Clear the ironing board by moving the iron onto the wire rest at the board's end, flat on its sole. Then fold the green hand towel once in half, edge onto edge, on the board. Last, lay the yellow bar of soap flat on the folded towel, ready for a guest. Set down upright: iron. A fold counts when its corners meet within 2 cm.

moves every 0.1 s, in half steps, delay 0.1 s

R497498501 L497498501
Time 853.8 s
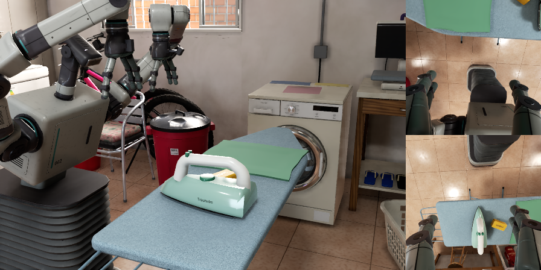C517 R442554531500600500542500591126t500425646i512574647m488574647e365539499 L463566615500600500458500409126t500575645i512426647m488426647e457543702

R507504498t500506500i500494500m500494500
R523512493499500497500t500512500i500489500m500489500
R548524484497500495500i500489500m500489500
R569536477496500492500t500510499i500490499m500490499
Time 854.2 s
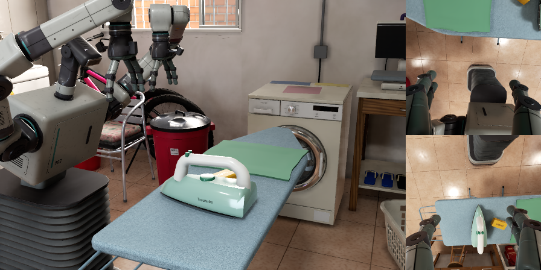C517 R446556529501600500542500591115t500433646i512566647m488566647e366539499 L463566615500600500458500409126t500575645i512426647m488426647e457543702

R586546472495502490500t500507500i500489500m500489500
R595552469496502488500t500506500i500489500m500489500
R598554468494500487500t500505500i500495500m500495500
R598554468494500487500t500506500i500496500m500496500e557520517
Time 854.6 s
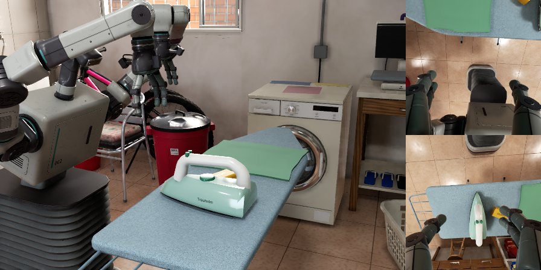C517 R467568522508600496543500590092t500443646i512552647m488552647e378543501 L463566615500600500458500409126t500575645i512426647m488426647e457543702

R598554468494500487500t500505500i500501500m500501500e561520521
R598554468494500487500t500505501i500491500m500491500
R595550469496500488500t500499500i500498500m500498500
R584546471495502490500t500501500i500499500m500499500
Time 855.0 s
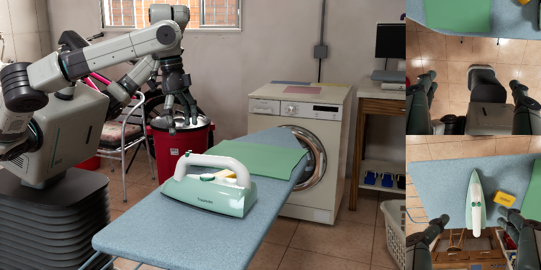C517 R488579516515599493543500590082t500448646i512548647m488548647e389548505 L463566615500600500458500409126t500575645i512426647m488426647e457542702

R569538477495502490500t500515499i500491500m500491500
R547526486496500492500t500502500i500501500m500501500
R524512491t500505500i500495500m500495500
R508502496t500494500i500505500m500505500
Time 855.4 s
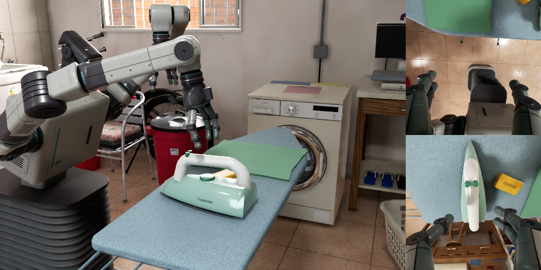C517 R500586512519598490543500590075t500453646i512546647m488546647e397552508 L463566615500600500458500409126t500575645i512426647m488426647e457543702

hold
hold
hold
hold
R496496501
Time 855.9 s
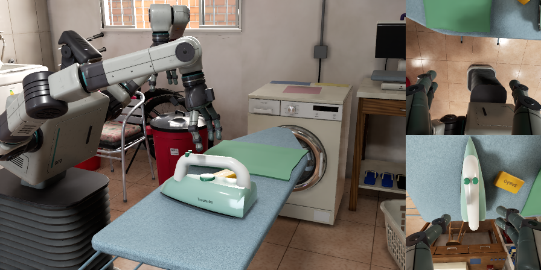C517 R500586512520598490543500590082t500450646i512549647m488549647e397552509 L463566615500600500458500409126t500575645i512426647m488426647e457543702

R494494500
hold
hold
hold
R497520501t500504500i500498500m500498500
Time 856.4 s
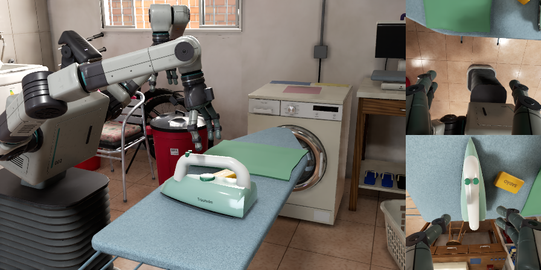C517 R500585512520598490543500590082t500450646i512549647m488549647e396552508 L463566615500600500458500409126t500575645i512426647m488426647e457543702

R498542499t500510500i500492500m500492500
R499562497t500513500i500489500m500489500
R499566497t500509500i500489500m500489500
R498560499t500506500i500488500m500488500
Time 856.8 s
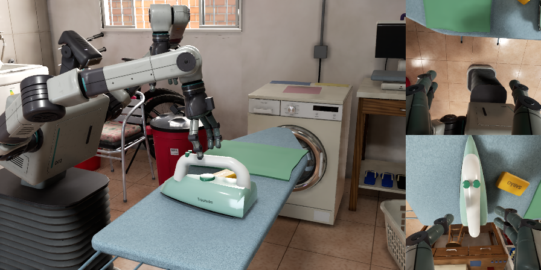C517 R500595511520598490543500590064t500460646i512542647m488542647e396556504 L463566615500600500458500409126t500575645i512426647m488426647e457543702

R498546499t500508500i500488500m500488500
R497524501t500512500i500488500m500488500
Rt500512499i500487499m500487499
Rt500513499i500487499m500487499
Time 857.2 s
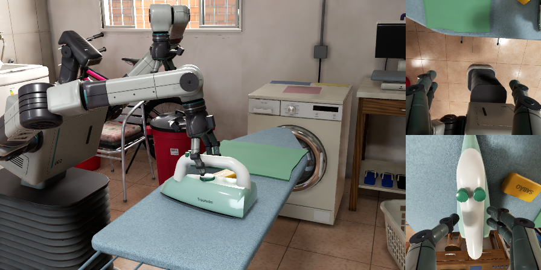C517 R500604511520598490543500590041t500470646i512528647m488528647e395558502 L463566615500600500458500409126t500575645i512426647m488426647e457543702

Rt500506500i500494500m500494500
R498498499t500505500i500495500m500495500
Rt500505500i500495500m500495500
Rt500505500
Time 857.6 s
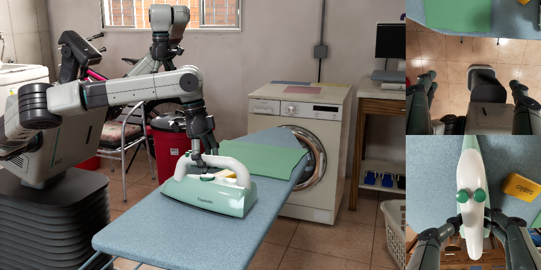C517 R500604511520598490543500590023t500479646i512519647m488519647e395558502 L463566615500600500458500409126t500575645i512426647m488426647e457543702

Rt500505500i500495500m500495500
Rt500505500i500495500m500495500
Rt500505500i500495500m500495500
Rt500505500i500495500m500495500
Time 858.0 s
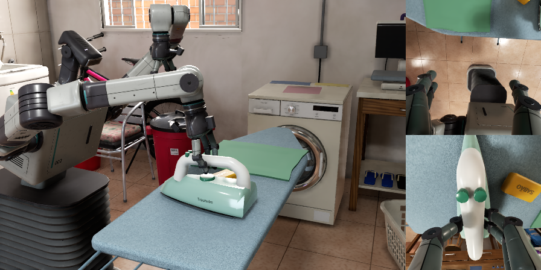C517 R500604511520598490543500590013t500484646i512514647m488514647e395558502 L463566615500600500458500409126t500575645i512426647m488426647e457543702

Rt500500499i500495500m500495500
Rt500499500i500495500m500500499
Ri500495500
Rt500506498i500496498m500495498
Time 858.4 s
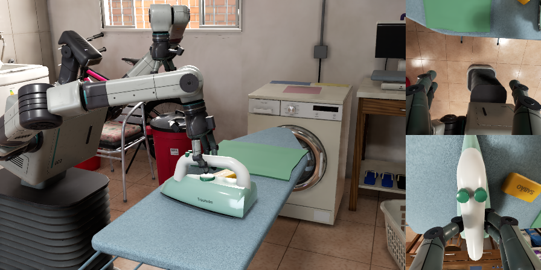C517 R500604511520598490543500590007t500485646i512508647m488511647e395558502 L463566615500600500458500409126t500575645i512426647m488426647e457543702

Rt500518492i500488494m500485494
Rt500525487i500484491m500479491
Ri500484492
Rt500520489i500485492m500481491
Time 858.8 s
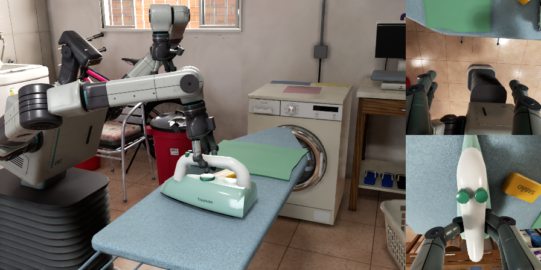C517 R500605511519598490543500590000t500492643i512503644m488507645e395558502 L463566615500600500458500409126t500575645i512426647m488426647e457543702

Rt500520488i500484491m500480489
Rt500522486i500482490m500478488
hold
R495484503t500523486i500481490m500478488
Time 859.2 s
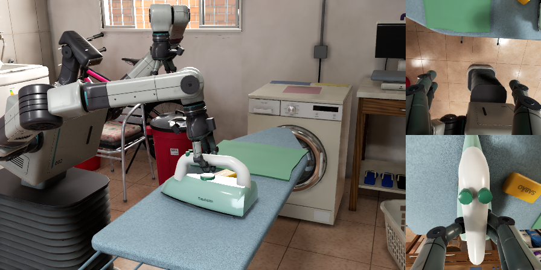C517 R500605511520598490543500590000t500495642i512501643m488505644e395558502 L463566615500600500458500409126t500575645i512426647m488426647e457542703

R496470501t500522486
R496452501
R491438489
R482430473
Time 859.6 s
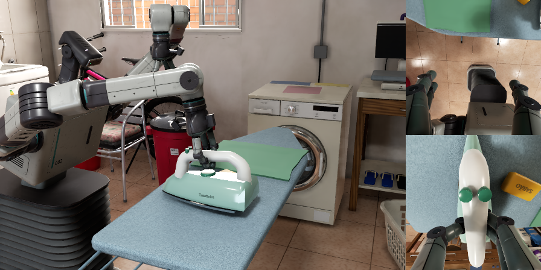C517 R500601511520598490543500590000t500495642i512501643m488503644e395557503 L463566615500600500458500409126t500575645i512426647m488426647e457542703

R471448444e483492494
R462472419
R457490401500500500500
R456492399
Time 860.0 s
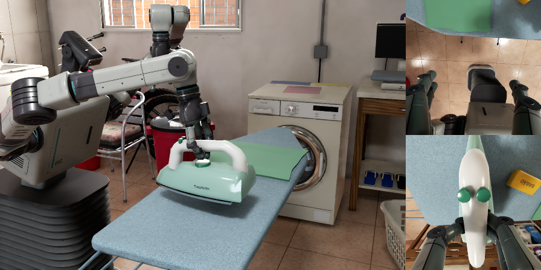C517 R496593500520598490543500590000t500495642i512501643m488503644e391555501 L463566615500600500458500409126t500575645i512426647m488426647e457543702

R454492404
R454490404500498500500
R453490402
R453490402
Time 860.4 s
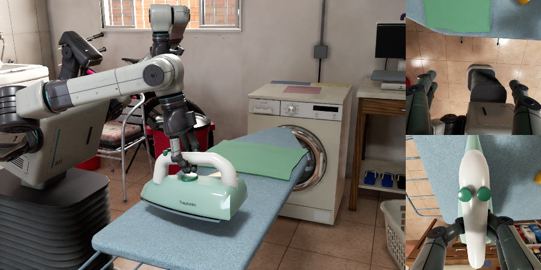C517 R486593476520598491542500591000t500495641i512501643m488502644e382559492 L463566615500600500458500409126t500575645i512426647m488426647e457543702

R455492402
R457490403
R455490402498500499500
R454488404t500521488m500480488
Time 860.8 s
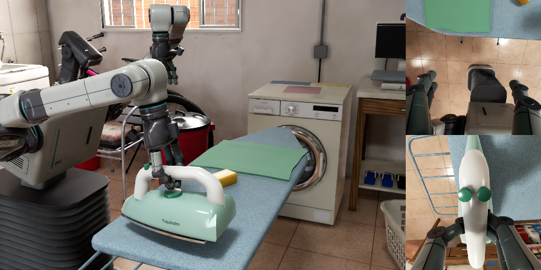C517 R479594457520598491542500591000t500495641i512501643m488502644e379561489 L463566615500600500458500409126t500575645i512426647m488426647e457543702

R456490407
R459492414
R467506430
R476522454t500522487m500479487
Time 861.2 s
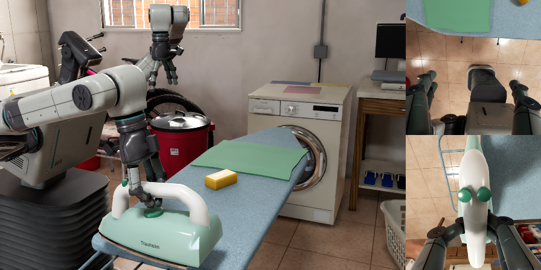C517 R470594436520597491542500591000t500495642i512501643m488502644e380565487 L463566615500600500458500409126t500575645i512426647m488426647e457543702

R484540480
R491546497
R496540507e493516489
R496528507i500481489m500479487e499512496
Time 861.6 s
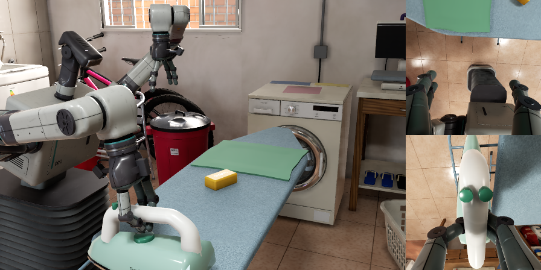C517 R467604429520597490542500591000t500496642i512501643m488502644e378569485 L463566615500600500458500409126t500575645i512426647m488426647e457543703

R496514507e507512498
R496510507500498500500e513512498
Re514508503
R496496505m500478487
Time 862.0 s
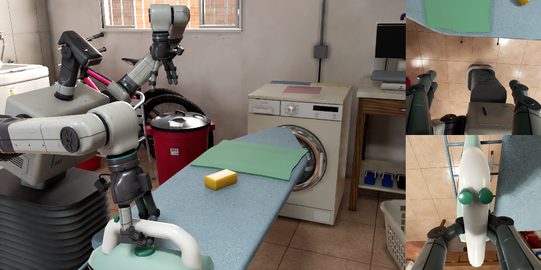C517 R467611429520598491541500591000t500496642i512500643m488502644e375571483 L463566615500600500458500409126t500575645i512426647m488426647e457543703

hold
hold
R496488505
hold
Ri500482490
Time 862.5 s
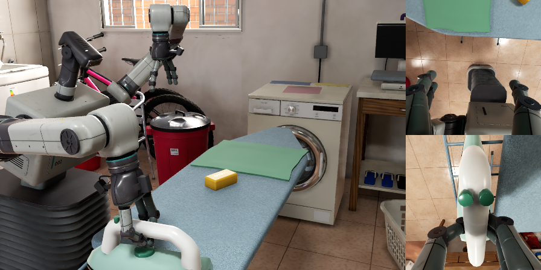C517 R467611429520598491541500591000t500496642i512500643m488502643e375571483 L463566615500600500458500409126t500575645i512426647m488426647e457543702

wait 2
Rm500478486
hold
Rt500520487
Rt500519488i500483490m500479487
R498494506t500509495i500492496m500490495
Rt500498499i500501500m500501500
R496494505t500497499i500503500m500502500
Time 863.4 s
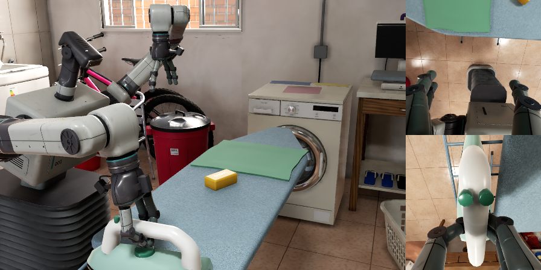C517 R468611429520597491541500591000t500496642i512500643m488502644e375571483 L463566615500600500458500409126t500575645i512426647m488426647e457543702

Rt500497499i500503500m500503500
Rt500497500i500504500m500502500
Rt500497501i500504501m500503500
Rt500488502i500514502m500512501
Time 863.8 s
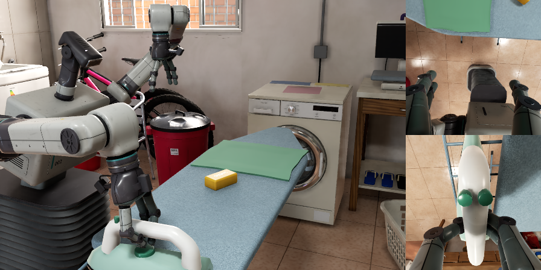C517 R467610430520597491541500591000t500491641i512504644m488506644e375571483 L463566615500600500458500409126t500575645i512426647m488426647e457543702

Rt500483503i500519502m500522501
Rt500478503i500523502m500524502
Rt500485502i500518501
Ri500511501m500508501
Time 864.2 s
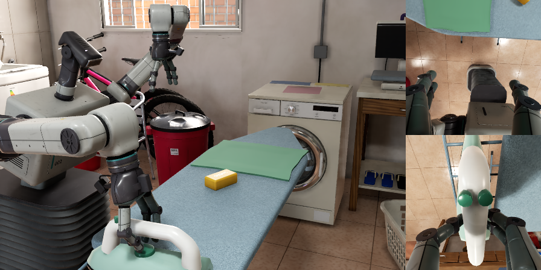C517 R467611430520597491541500591034t500473645i512524646m488526646e375571483 L463566615500600500458500409126t500575645i512426647m488426647e457543702

hold
hold
Ri500501500m500501500 Lt500499500i500501500m500501500
R494482504t500499500i500501500 Lt500494500i500506500m500506500
R488460504 Lt500488500i500512500m500512500
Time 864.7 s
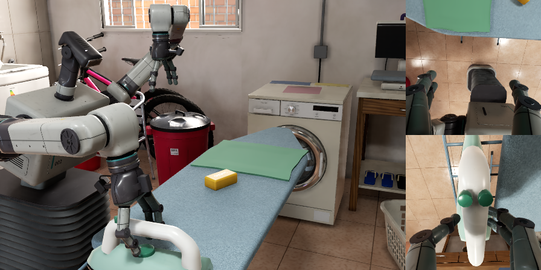C517 R467611430520597491541500591046t500468645i512531647m488531647e375571483 L463566615500600500458500409126t500575645i512426647m488426647e457543702

R483428507m500501500 Lt500488500i500512500m500512500
R477404511i500501500 Lt500490500i500511500m500511500
R482398534498496499500t500494500i500506500m500506500 Lt500493500i500511500m500511500
R489412564496488501500t500490500i500510500m500510500 Lt500495500i500511500m500511500
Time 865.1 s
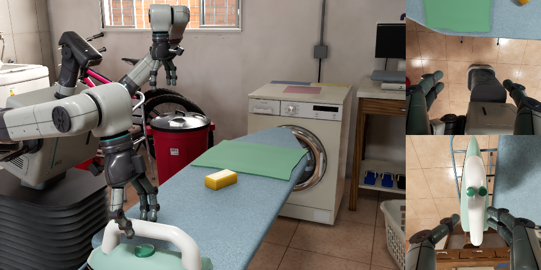C517 R465598430520597491541500591047t500467645i512532647m488532647e375567485 L463566615500600500458500409105t500562646i512439647m488439647e457543702

R501450597491478501500 L506504508498494499500t500495500i500511500m500511500
R513488623487468502500 L516512514494486498500t500494500i500511500m500511500e518526510
R521512638485464501500i500503500 L529522520491476497500t500493500i500504500m500504500e519538523
R523520643487464502500e479490499 L538530525489468496500t500492500i500504500m500504500e516542533
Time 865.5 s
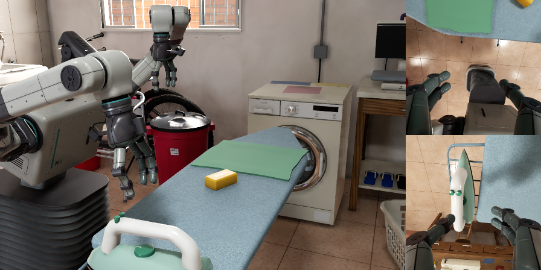C517 R465588451522597487524508597066t500458645i512541647m488541647e365560484 L465568616501600498464498407084t500554646i512454647m488454647e459547705

R523520645487464502500 L544538532487462496500t500491500i500504500m500504500e516550541
R521516642487464502500e509498503 L549542538485456495500t500502500i500501500m500501500e509550547
R521520642487462502500e524506504 L554548539484450492500t500493499i500509499m500509499
R522520641487462500500 L558550541484448492500t500500499i500501500m500501500e501556553
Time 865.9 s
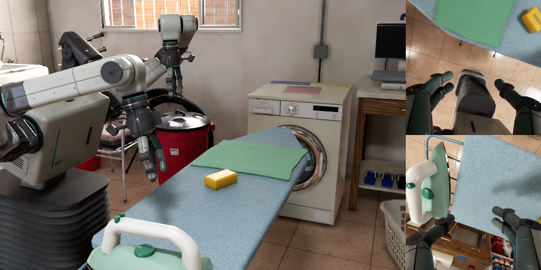C517 R470593481525595483498518598067t500457645i512542647m488541647e364559484 L475576622506599489492489401075t500549646i512457647m488457647e460557716

R522520641487464500500 L560554541483446494500t500496500m500501500e503564547
R521516638487464502500 L560552541483448494500t500495500i500502500m500502500e492554548
R521520636487464502500 L559552539484448492500t500497500i500499500m500499500
R521520638487462502500 L559550539482446492500
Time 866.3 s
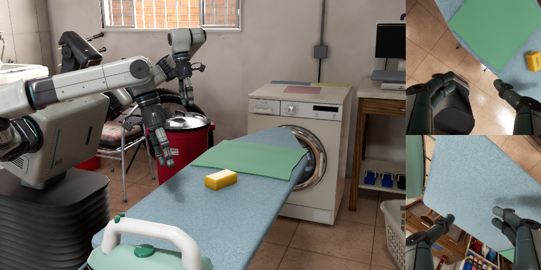C517 R475598510529594480472528592067t500457645i512542647m488541647e372555489 L488588631516597481529477407067t500543646i512460647m488460647e458569727

R521520636487464500500 L559550539482446492500
R520522640487464500500 L559554539482446492500e489554532
R521518638487464500500 L555554536484450492500e489546526
R521520638487462502500 L554556533485452495500e485534525
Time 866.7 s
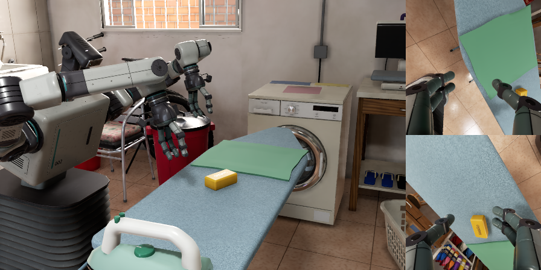C517 R480602535533592479453536581067t500457645i512542647m488541647e381552496 L500598638528593478557465425067t500543645i512459647m488459647e455577734

R521520636487462502500 L547554529487456496500
R520520635487464500500 L540552524489462494500
R520522635487464500500e567492584 L532550519491472495500
R520524634485464499500 L523546514493480496500
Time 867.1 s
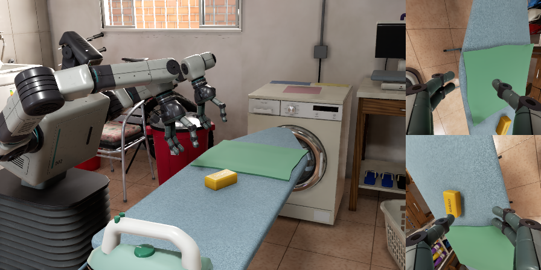C517 R485607568538590479431543558067t500457645i512542647m488541647e399549514 L512612645539590480577456453067t500543645i512458647m488459647e451585740

R518534614487468500500 L514544509494486498500
R513548585492476499500 L509544503496490499500
R511560554496484499500 L507544498
R507564530498492499500 L505538497501496498500
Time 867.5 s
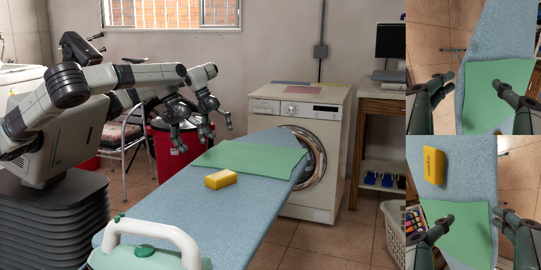C517 R489614588542589480421546541067t500457645i512542647m488541647e407550526 L515621647542589480580454462067t500543645i512458647m488459647e450587741

R504562512498496499500 L503534499
R501556503 L500532500
R500534500 L498520499
R499514497 L496506499
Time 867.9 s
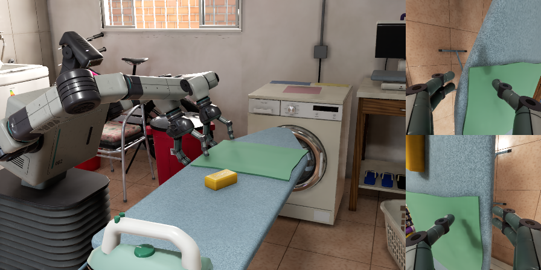C517 R491628592543588480420547537067t500457645i512542647m488541647e412555530 L517629646543588481580453463067t500543645i512458647m488459647e450589741

hold
hold
hold
hold
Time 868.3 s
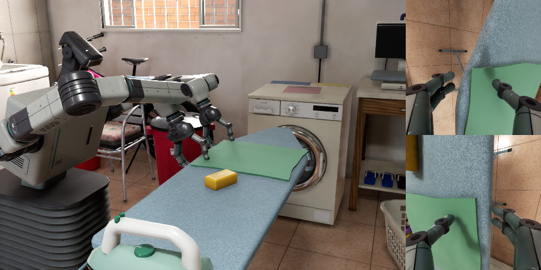C517 R491630592543588480420547537067t500457645i512542647m488541647e412556529 L517630646543588481580453463067t500543645i512458647m488459647e450590741

hold
L496494499
R497496497 L496492499
hold
L496496499
R498496499
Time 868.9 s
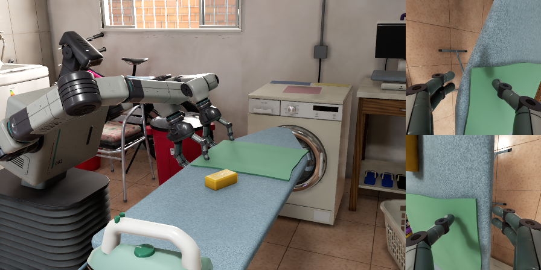C517 R491630592543588480420547537067t500457645i512542647m488541647e412556529 L516630646543588481580453463067t500543645i512458647m488459647e450590741

hold
R494500500 L494500498
R492506499 L492504499
R492508497 L492508499
R496508499 L496508499
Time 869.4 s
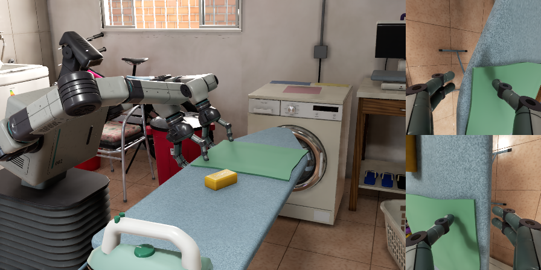C517 R490631592543588480420547537067t500457645i512542647m488541647e412556529 L516631646543588481580453463067t500543645i512458647m488459647e450590741

R498508499 L498508499
R498510499 L498508499
R496510499 L498508499
R498494499 L498496499
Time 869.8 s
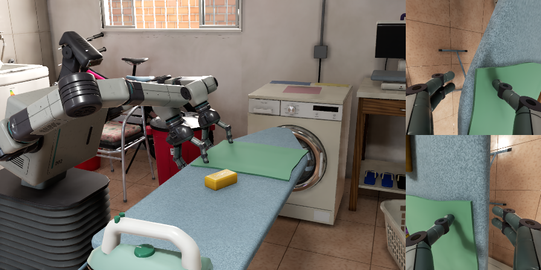C517 R490633592543588480420547537068t500456645i512542647m488541647e413557529 L515633646543588481580453463068t500543645i512458647m488459647e450590742

hold
hold
L498496499
R496496499
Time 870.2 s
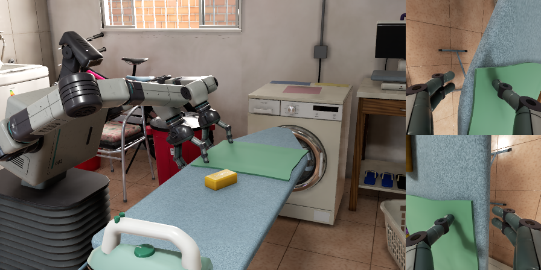C517 R490633592543588480420547537067t500457645i512542647m488541647e413557529 L516633646543588481580453463067t500543645i512458647m488459647e450590742

hold
L498498499
R496500499502500501500t500500501 L498500499499500502500
R494502500503498499500 L496502501498500499500t500501501
R489502502499498496500 L490502503497500497500
R481502506496500492500 L483502507496500492500
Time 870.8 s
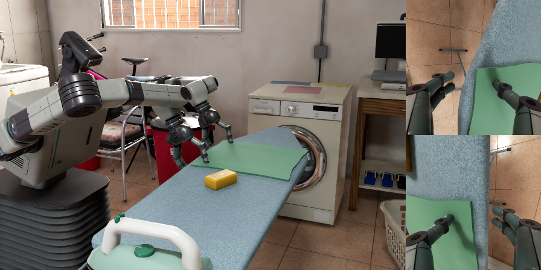C517 R490633592544588481420547536069t500455646i512542647m488541647e412556528 L515633646543588480580452464068t500544646i512458647m488459647e449591743

R473504512495500490500t500503500 L475504511495500490500
R465504516494500487500 L468504512494500487500t500497500
R461504516494500485500t500505499 L466504514494500485500t500496500
R463504515494500485500 L466504512494500485500t500495500
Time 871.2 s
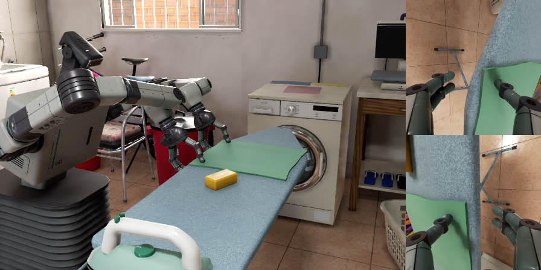C517 R486634594550584478423554535070t500454646i512542647m488541647e411554530 L512634648549584477577446465071t500547646i512458647m488459647e443594747

R466504512494500487500t500505499 L471504511494500487500t500494499
R473504510495500490500t500505500 L476502509495500490500t500493499
R481502506496500492500t500505500 L485500506498500493500
R490496503 L491496501499500497500t500493500
